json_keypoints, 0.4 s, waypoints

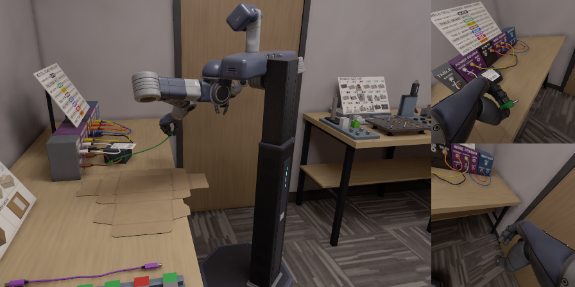R 382 -330 172, 1 21 -98, 100 -8 0, 29, tips 15 25 124, 24 69 125, 6 69 125, -10 40 66, -21 40 59. L 368 151 172, 14 -32 -94, -98 -21 -7, 9, tips 14 -33 124, 23 -57 126, 5 -58 126, -10 -42 56, -22 -42 51. Base. Camera -602 1286 667, 50 -79 -35, -84 -54 2
{"right": {"points": [380.5, -355.6, 289.1, 357.7, -328.0, 171.9, 406.7, -331.9, 171.8], "thumb": [14.7, 24.8, 124.2], "index": [23.8, 68.9, 125.0], "middle": [6.2, 69.0, 124.9], "ring": [-9.9, 40.3, 65.9], "little": [-21.1, 39.5, 59.5]}, "left": {"points": [351.9, 190.3, 284.1, 353.8, 148.3, 170.8, 382.5, 154.3, 172.8], "thumb": [13.7, -33.1, 124.5], "index": [23.2, -57.1, 125.5], "middle": [5.4, -57.7, 125.5], "ring": [-10.4, -42.0, 56.2], "little": [-21.8, -41.5, 50.7]}, "base": [0.0, 0.0, 0.000]}

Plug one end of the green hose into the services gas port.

{"right": {"points": [377.6, -354.0, 290.6, 354.9, -326.6, 173.4, 404.0, -330.5, 173.3], "thumb": [14.9, 24.6, 124.2], "index": [23.8, 68.5, 124.9], "middle": [6.1, 68.6, 124.9], "ring": [-9.9, 40.3, 66.0], "little": [-20.9, 39.5, 59.5]}, "left": {"points": [349.0, 191.8, 285.0, 355.7, 150.8, 171.9, 375.2, 155.0, 173.4], "thumb": [17.5, -55.3, 116.4], "index": [21.7, -47.0, 122.2], "middle": [5.2, -47.5, 120.6], "ring": [-10.6, -42.2, 56.1], "little": [-21.0, -40.7, 51.1]}, "base": [-0.3, 0.1, 0.000]}
